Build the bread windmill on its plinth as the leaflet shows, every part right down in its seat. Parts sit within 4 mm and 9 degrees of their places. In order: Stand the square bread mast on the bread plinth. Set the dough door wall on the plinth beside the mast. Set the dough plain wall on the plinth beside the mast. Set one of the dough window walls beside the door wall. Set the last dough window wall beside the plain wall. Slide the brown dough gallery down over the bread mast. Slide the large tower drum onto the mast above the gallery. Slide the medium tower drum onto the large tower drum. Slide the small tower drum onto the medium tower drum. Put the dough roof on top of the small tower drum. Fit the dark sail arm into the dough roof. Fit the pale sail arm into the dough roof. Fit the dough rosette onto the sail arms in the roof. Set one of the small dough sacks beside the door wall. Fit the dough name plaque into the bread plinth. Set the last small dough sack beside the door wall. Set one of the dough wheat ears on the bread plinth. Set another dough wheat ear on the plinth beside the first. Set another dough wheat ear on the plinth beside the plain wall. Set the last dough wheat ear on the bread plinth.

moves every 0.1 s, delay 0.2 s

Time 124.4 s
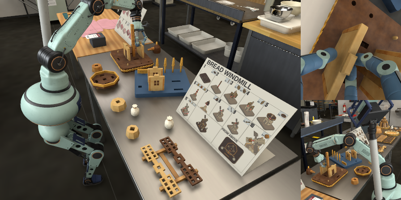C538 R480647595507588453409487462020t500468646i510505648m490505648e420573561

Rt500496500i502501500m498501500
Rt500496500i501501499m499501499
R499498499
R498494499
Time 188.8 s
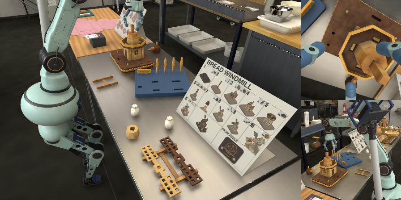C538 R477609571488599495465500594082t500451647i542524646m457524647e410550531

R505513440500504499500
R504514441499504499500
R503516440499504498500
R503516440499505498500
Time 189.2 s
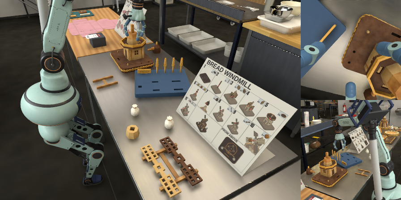C538 R479614544489599497472500596082t500451647i542524646m457524647e404545521

R503516440499505499500
R503517441499504499500
R502517442499504499500
R501518442499505499500
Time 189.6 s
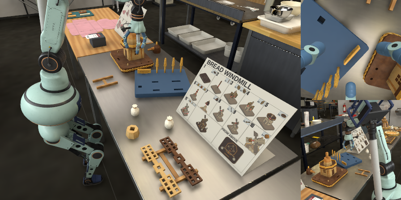C538 R480621518491600498479500598082t500451647i542524646m457524647e401543515

R502519441499505498500
R502519441499504498500
R502519441499504499500
R502519441499505499500
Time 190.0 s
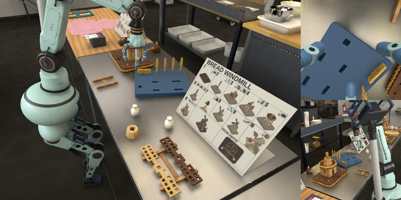C538 R481629492493600498486501599082t500451647i542524646m457524647e402544510

R501520441499505499500
R501521442499505498500
R501521441499505498500
R501521441499506499500
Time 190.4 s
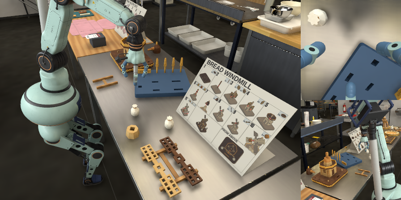C538 R481637466494600499493501600082t500451647i542524646m457524647e409547502

R500522442499506499500
R500522442500506498500
R500522445500506498500
R500522447499506498500
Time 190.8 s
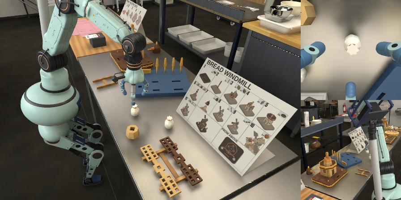C538 R480647440496600499502501600082t500451647i542524646m457524647e416553490

R500520453499506498500
R500518461500505499500
R499516470500505499500
R499513479499505498500
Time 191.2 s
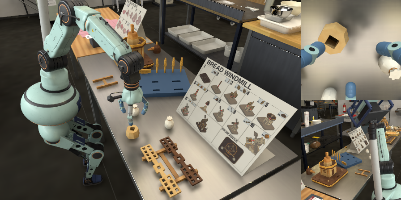C538 R480655418498600500511500599082t500451647i542524646m457524647e422561476

R499508489499503499500
hold
hold
hold
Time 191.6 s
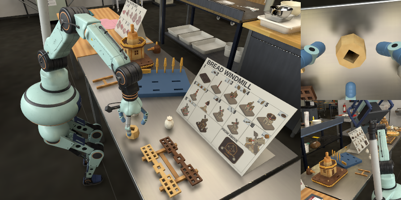C538 R479660411499600500517500599082t500451647i542524646m457524647e424567469

R501508500t500505500i496498500m504498500
R501517501
R501519501501501499500t500505500i496498500m504498500
R500515500t500505500i496497500m504498500
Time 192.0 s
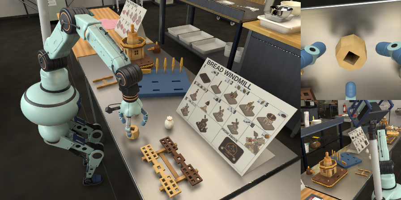C538 R479662411499600500517500599078t500453647i541523646m459524647e424567469

R500511499500500500500t500505500i496497500m504498500
R500508500t500506500i496498500m504498500
Rt500506500i496498500m504498500
Rt500506500i496498500m504497500
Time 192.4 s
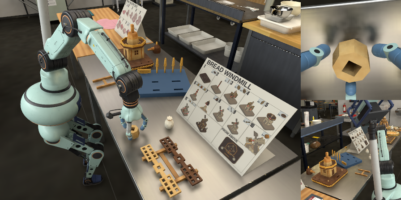C538 R480669411500600501517499598067t500459647i536520647m463521647e425570468

R500500500t500506500i496498500m504497500
Rt500506500i496498500m505497500
Rt500506500i496498500m505498500
Rt500501500i499499500m505498500
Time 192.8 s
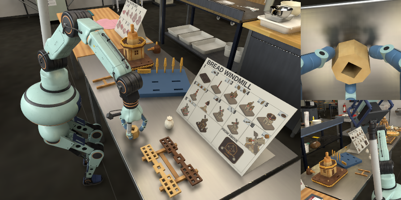C538 R480669411500600501517499598056t500466647i532518647m468518647e426570468

Rt500503499i498498499m502499499
Rt500506498i494496498m506496498
hold
hold
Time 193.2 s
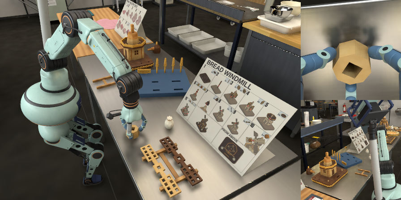C538 R480669411500600501517499598052t500468647i531518647m470518647e426570468

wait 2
R500498500
R500495500
R500491500
R500488500
R500487500
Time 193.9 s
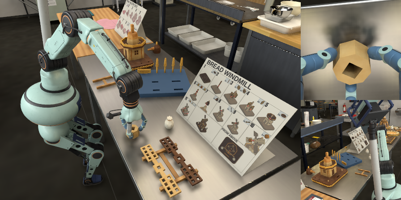C538 R480668411500600501517499598051t500469647i530518646m471517646e425570468

R500487500
R500482500
R500476500
R500473500
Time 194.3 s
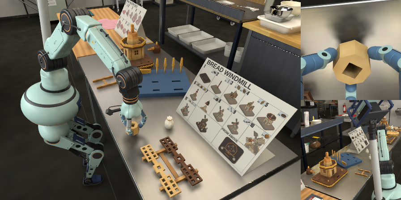C538 R480663411500600501517499599051t500469647i530518646m471517646e424568469

R500476500
R500486500
R500495500
hold
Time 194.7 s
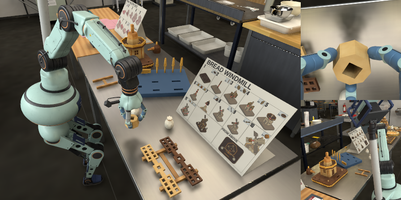C538 R480652411500600501517499599051t500469647i530518646m471517646e422565470

hold
B500500503
B502500513
B504500527
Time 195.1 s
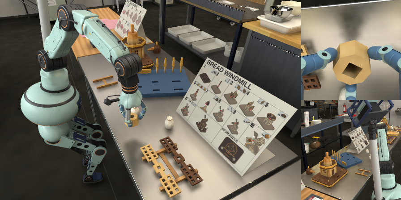C538 R480651411500600501517499599051t500469647i530518646m471517646e422565471

B506500541
B508501553
B509501562
B510501569
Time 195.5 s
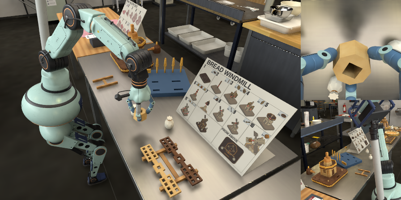C538 R491651422500600501508499600051t500469647i530518646m471517646e426565475

B510501572
B510501573
B510501570
B509501563
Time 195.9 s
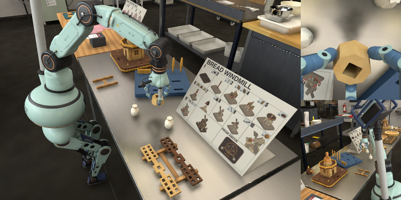C538 R511651450500600501486499599051t500469647i530518646m471517646e437565487

B508501557
Ri494497499m504495499 B507501545
B505501533
B503500519
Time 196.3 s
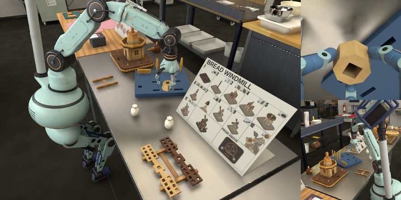C538 R524651478499600500468499595051t500469647i530518646m470517646e444565501

hold
Rm506497498
hold
hold
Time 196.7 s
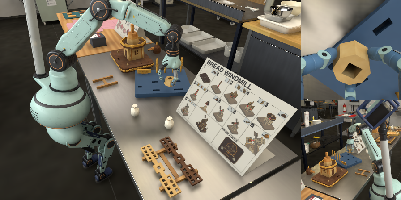C538 R526651485499600500464499593050t500469647i529518646m469516647e446565507

hold
R496493513
R491486528
R485480538
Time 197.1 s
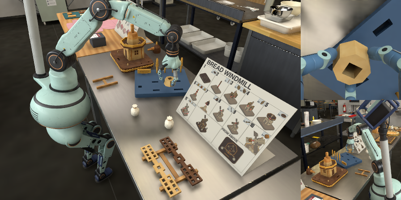C538 R526651486499600501464499593050t500469647i530518647m470517646e446565506

R481477543
R478475546i496496499
R477474547
R476473546500499501500
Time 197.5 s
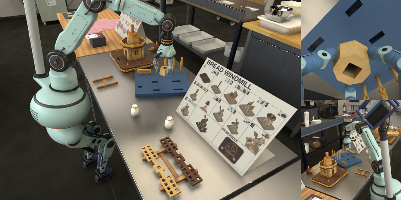C538 R519642503500600500464500593050t500469647i530518647m470517646e438558514

R475473546
R475474545
R474474546
R474474546501499501500
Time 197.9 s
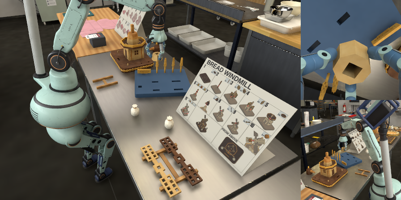C538 R509631523500600500463500593050t500469647i530518647m470517646e426550522

R474474546
R474475546
R474475545
R474475546501499500500
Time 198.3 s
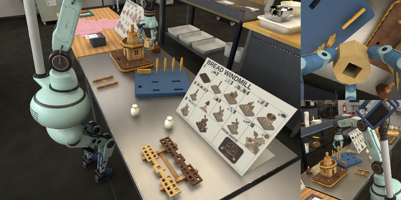C538 R497619544499600500462500593050t500469647i530518647m470517646e414545526

R474476545
R473477546
R473478547
R474480545500499501500
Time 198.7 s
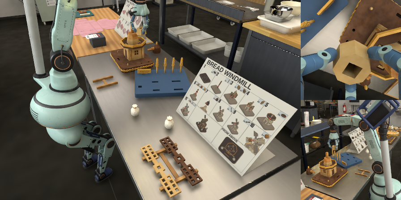C538 R486609564500600500461500592050t500469647i530518647m470517646e407543529

R476484541
R479489536
R484495530501499500500
R490505520
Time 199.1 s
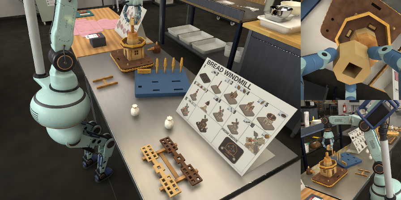C538 R474601583499600500460500592050t500469647i530518647m470517646e405543532

R495512511
R499509504
hold
Ri495496498m505497499
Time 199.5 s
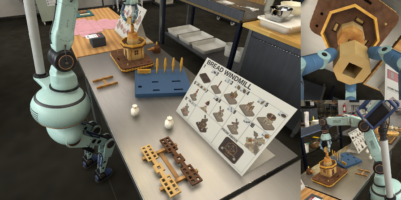C538 R470603590499600500459500591050t500469647i530518647m470517646e404543534

hold
R500501500
R501502500500500501500
R503503501500500502500
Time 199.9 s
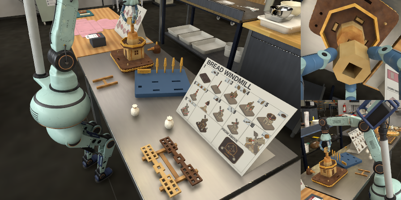C538 R471603590499600501459499591050t500469647i530518646m470517646e405543534

hold
R501501501
R500501500
R500502500
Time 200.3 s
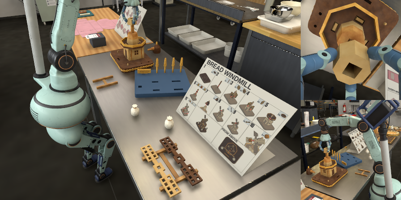C538 R471604591497600500460499591050t500469647i530517646m470517647e406544535

R500503500
R500505500
R500507500
R500508500
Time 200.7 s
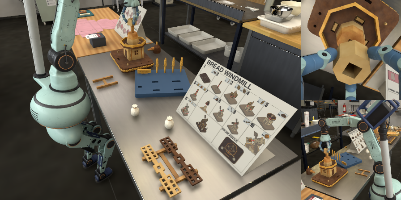C538 R471606591497600501460498591050t500469647i530517646m470517647e406544535

R500505500
hold
hold
R499509500
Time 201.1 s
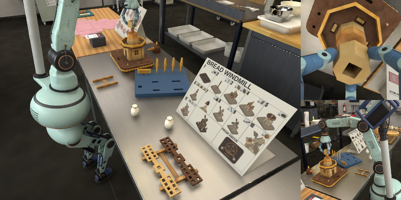C538 R471608591497600501460498591050t500469647i530517646m470517647e406544535

R499519500500501499500
R499522500
R499520500
R499515500
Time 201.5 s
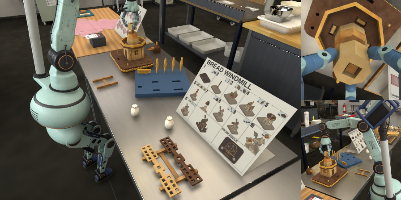C538 R471614591498600501460499592050t500469647i530517646m470517647e406544535

R500508499
R500503499
hold
R500501500
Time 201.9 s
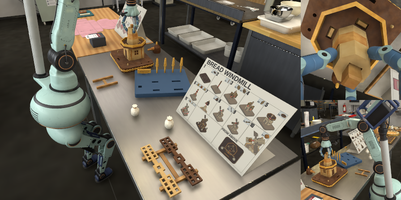C538 R471619590498600501460499592050t500469647i530518646m470517646e406544535

hold
Rt500503499i496498499m503497499
R500500500t500501500i499499500m501499500
R500499500t500499500i501500500m499501500
R500498500t500497500i503501500m497502500
R500495500t500495500i504502500m496503500
R500486500t500481499i514508500m486508500
R502477501t500478500i516509500m484509500
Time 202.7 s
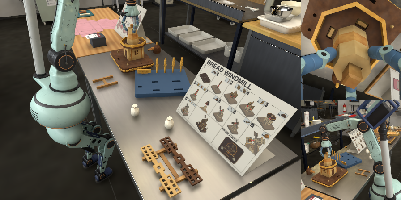C538 R471619590498600501460499592054t500468647i531518646m469518647e406544535

R510474509501506499500t500483500i512507500m487507500
R520478519501513498500t500493500
R529500529502519497500
R535522536503523496500
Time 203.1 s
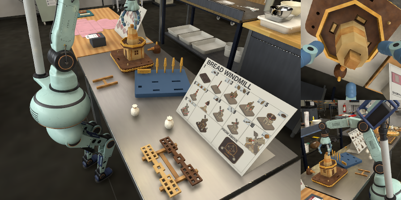C538 R473610592499600501464498593090t500446647i546526647m455526647e407544536

R536536536503523497500
R534542532503521497500
R533546529503519497500
R532548527504516497500
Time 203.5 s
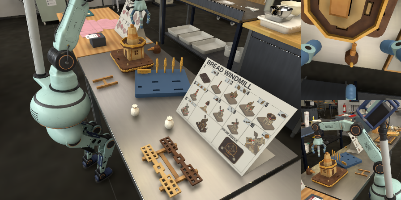C538 R487616606504600504494497600093t500445647i547527647m452527647e419554547

R531549525504514497500
R529546522503512498500
R526543518502509498500
R522537514502506498500
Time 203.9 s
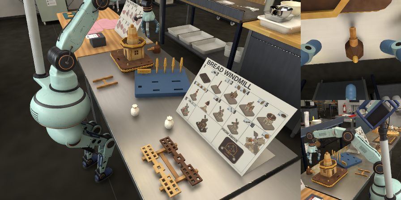C538 R501636617508599506519492598094t500445647i547527647m452528647e430567557

R517530511502505499500
R513523508501503499500
R507513504
hold
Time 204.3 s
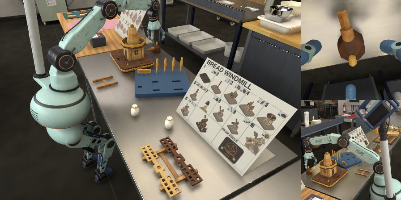C538 R510651623510599507529490595094t500445647i547527647m452528647e439580563

R500500500
hold
R501502500t500505500i496498500m504498500
R501510500500501500500
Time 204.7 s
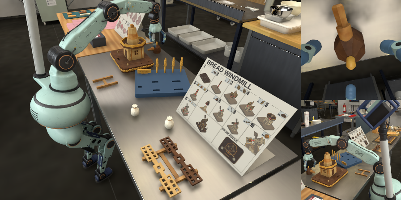C538 R512655625511599507530490595094t500445647i547527647m452528647e440583564

R501519500i496498500m504498500
R500523500500501500500t500504500i496497500m504498500
R500520500t500504500i496497500m504497500
R500517500t500504500i496497500m504497500
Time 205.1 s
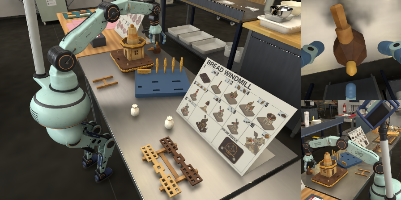C538 R513659625511599507531490594086t500449647i544525647m456526647e440584565

R500515500t500505500i496498500m504497500
R500511500t500505500i495498500m504498500
R500507500t500505500i495498500m505498500
R500503500t500505500i496498500m505498500
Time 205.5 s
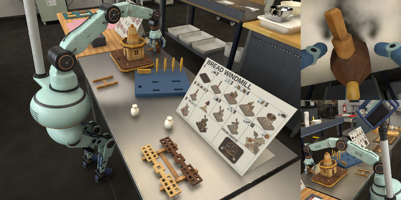C538 R513667625511599507532490594076t500454647i540522647m460523647e441586566

Rt500506500i496497500m505497500
Rt500506500i496497500m505497500
Rt500506500i496497500m505497500
Rt500506500i495498500m505497500
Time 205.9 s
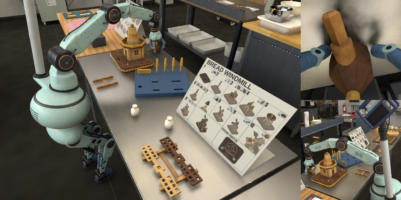C538 R513669625511599507532490594064t500461647i535520647m465520647e441587566

Rt500502500i499500500m501499500
Rt500505498i494497498m505497498
hold
Rt500506498i493496498m507496498
Ri494496499
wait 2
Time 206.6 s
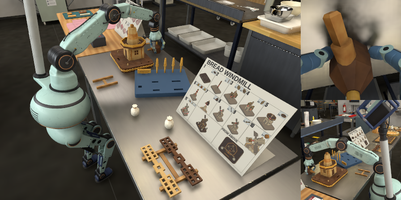C538 R513669625511599507532490594055t500466647i531518646m469518646e441587566

R500498500
R500495500
R500491500
R500487500
R500486500
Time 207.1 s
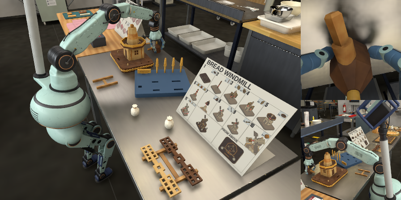C538 R513668625511599507532489594055t500466647i531518647m469518646e441586566

R500489500
R500493500
hold
hold
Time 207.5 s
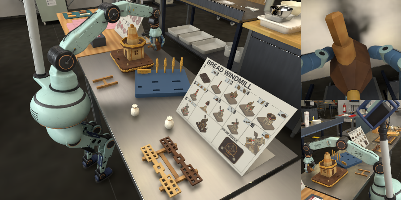C538 R513663625511599507532489594054t500466647i531518647m470518646e441585565

hold
R499484496
R497468491501501500500
R493455487
R489450484
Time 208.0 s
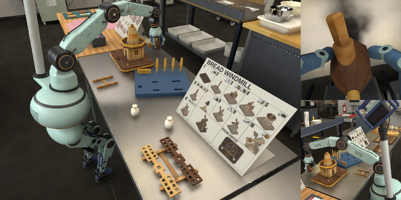C538 R513660624511599507532490594054t500466646i531518647m470518646e440584565

R485448483
R481447482499501500500
R476448480
R473450480500501501500
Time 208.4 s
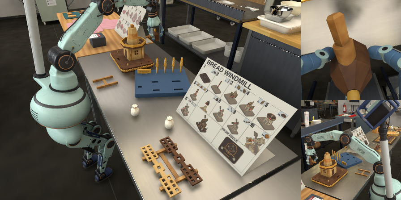C538 R508639618512599508532488594053t500466646i531517647m470518646e434571558

R471453480
R468453479
R465457478499501501500
R462459477
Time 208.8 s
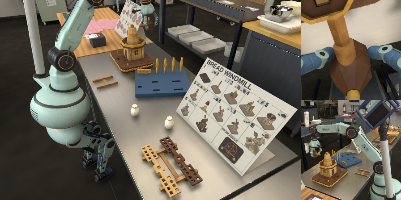C538 R497617609512599508534488593053t500467646i531517647m470518646e423557549

R461466476500501501500
R463474476
R469489477
R477504480499501501500
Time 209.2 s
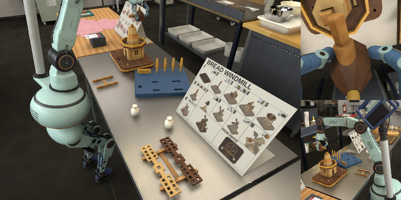C538 R481600599512599508535488593053t500467646i531517647m470518646e408546538

R488514487
R497516495
R501511499
hold
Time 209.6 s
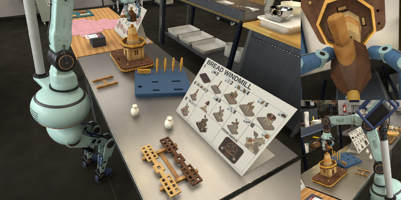C538 R471600591511599508536488593053t500467646i531517647m470517646e398541529

R500500499
hold
R500500500
R500501500501500500500
